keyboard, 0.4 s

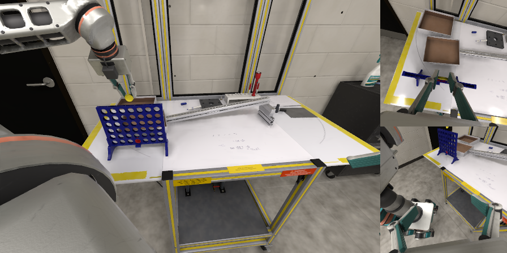R 311 253 162, -65 66 37, 43 -8 90, 144. L -240 212 562, -4 86 52, 100 -1 10, 30. Camera 1410, 0 55 84, 100 0 0

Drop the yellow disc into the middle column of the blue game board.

L> f3 s1 x12
